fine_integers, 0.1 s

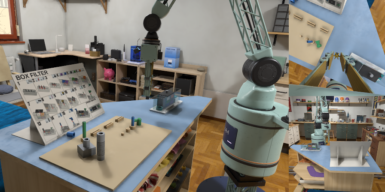R 574 -108 153, 1 2 -100, -29 -96 -2, 31. Base. Camera 751 1014 465, -14 -95 -29, -99 13 6
57391,-10758,15300,-30887,4651,-138,3064,0,0,0

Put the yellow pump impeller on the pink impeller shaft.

53675,-15449,15889,-30921,5635,27,1898,3,10,-1
